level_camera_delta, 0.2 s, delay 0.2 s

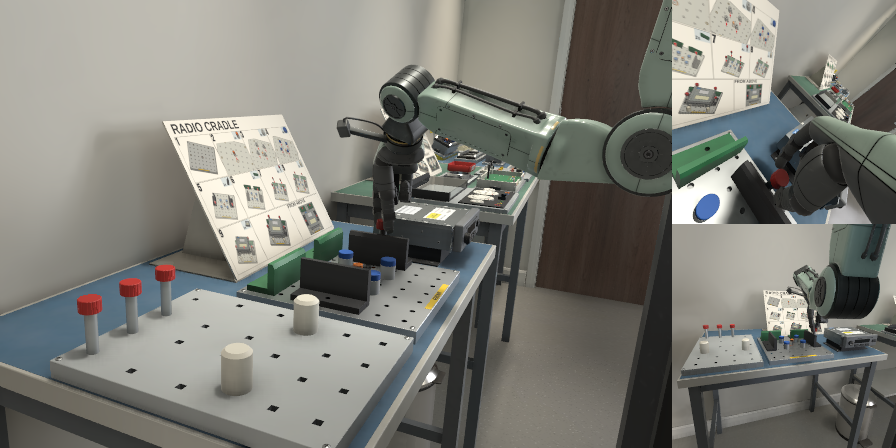R 100 235 982, 0 100 1, 7 -1 100, 13, tips 11 34 149, 29 79 150, 8 54 84, -13 50 74. Base. Camera 1157, 1 24 97, 100 -5 0

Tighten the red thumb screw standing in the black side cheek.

R500500500500500500487t501520498i502481496m500500500r500500499 B500500500
